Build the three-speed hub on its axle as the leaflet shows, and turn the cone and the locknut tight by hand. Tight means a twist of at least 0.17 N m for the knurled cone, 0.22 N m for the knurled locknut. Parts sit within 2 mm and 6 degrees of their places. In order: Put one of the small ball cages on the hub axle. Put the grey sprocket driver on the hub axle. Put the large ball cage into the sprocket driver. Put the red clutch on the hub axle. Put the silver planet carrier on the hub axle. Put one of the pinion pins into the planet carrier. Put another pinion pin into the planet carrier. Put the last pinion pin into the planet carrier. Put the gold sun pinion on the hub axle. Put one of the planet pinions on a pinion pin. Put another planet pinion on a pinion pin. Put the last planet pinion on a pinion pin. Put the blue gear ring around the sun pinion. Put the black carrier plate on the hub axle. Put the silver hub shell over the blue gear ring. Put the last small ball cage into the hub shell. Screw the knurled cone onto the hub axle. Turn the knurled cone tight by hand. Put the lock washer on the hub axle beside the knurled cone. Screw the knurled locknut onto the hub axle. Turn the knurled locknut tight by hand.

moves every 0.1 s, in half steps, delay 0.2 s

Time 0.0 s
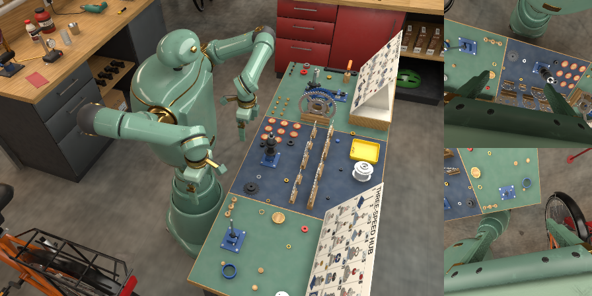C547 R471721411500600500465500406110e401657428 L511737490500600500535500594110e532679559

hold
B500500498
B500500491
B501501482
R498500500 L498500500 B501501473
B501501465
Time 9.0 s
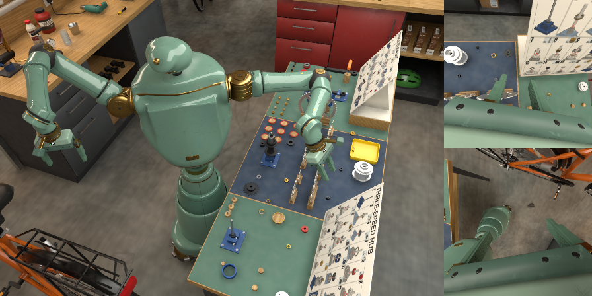C547 R350721446500600500401500487110e332657516 L589758446539587470439500420044e584714533

L589524518
L575546515
L559568509
L547584508
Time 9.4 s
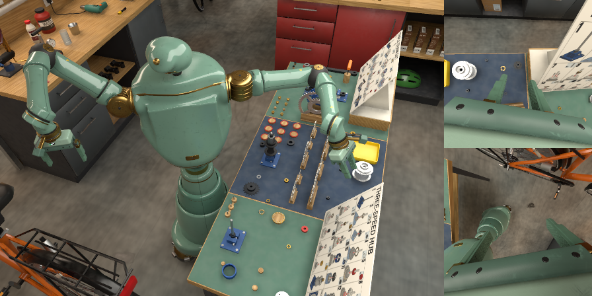C547 R350721446500600500401500487110e332657516 L609765450539587470439500420044e584714539

L538592507
L534596507
L534598507
L532598507
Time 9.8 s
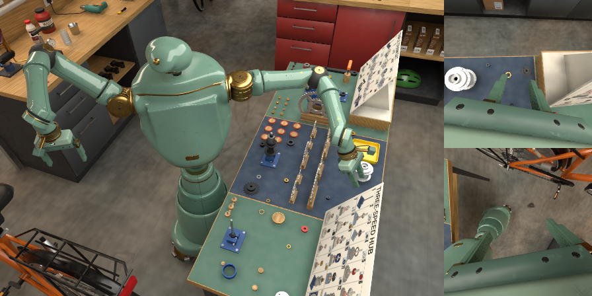C547 R350721446500600500401500487110e332657516 L619784452540587470439500420044e584715536

L530598507
L520596504
L510590503e496522455
L502572502
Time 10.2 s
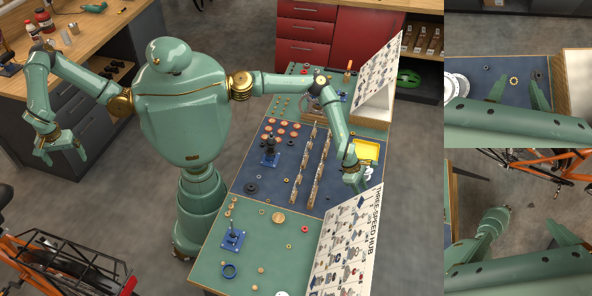C547 R350721446500600500401500487110e332657516 L626806453540587470439500420044e584720528

L498548500
L496526500
hold
hold
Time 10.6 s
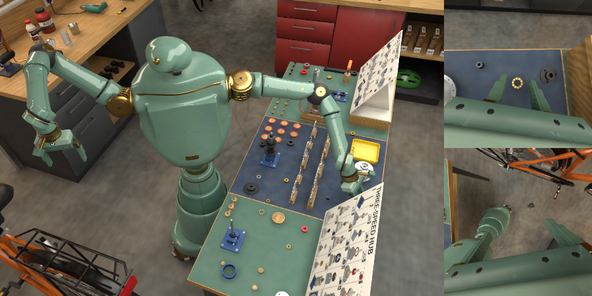C547 R350721446500600500401500487110e332657516 L626817453540587470439500420044e583724522

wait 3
L498500500
hold
hold
L502508498
L505518494
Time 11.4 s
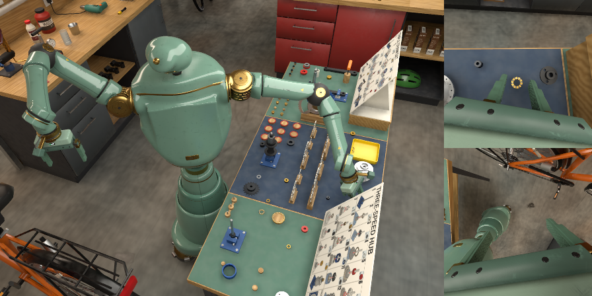C547 R350721446500600500401500487110e332657516 L626818453540587470439500420044e583724522

L504520496
L502516500
L500508502
hold
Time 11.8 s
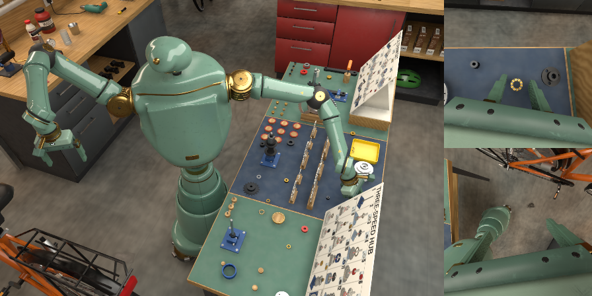C547 R350721446500600500401500487110e332657516 L627822452540587470439500420044e582726519

hold
L500500500500500500475
hold
hold
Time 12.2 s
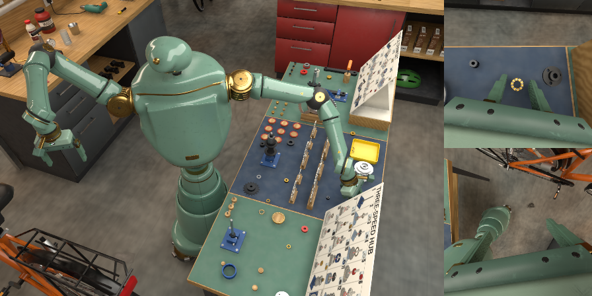C547 R350721446500600500401500487110e332657516 L627822452540587470439500420026e582727519

hold
L500496500
L500482500500500500493
L500466500
L500466502
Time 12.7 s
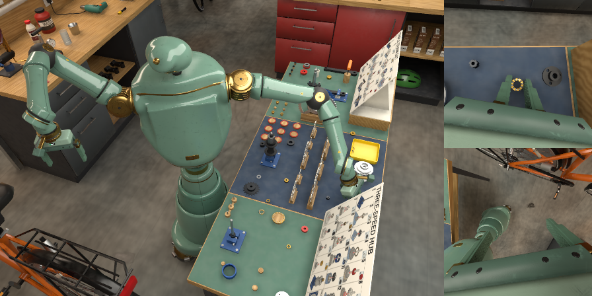C547 R350721446500600500401500487110e332657516 L627820452540587470439500420025e583726519

L500472500
L500484498
hold
hold
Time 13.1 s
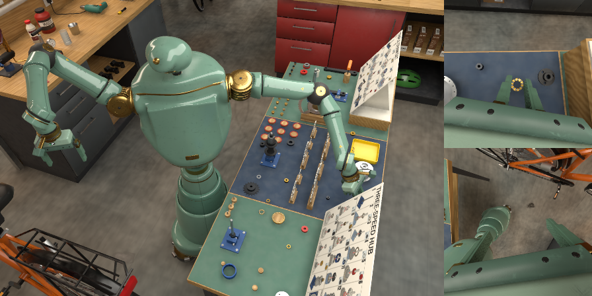C547 R350721446500600500401500487110e332657516 L627815452540587470439500421025e583723522

hold
L490482499
L476464496
L461446491
L447432485
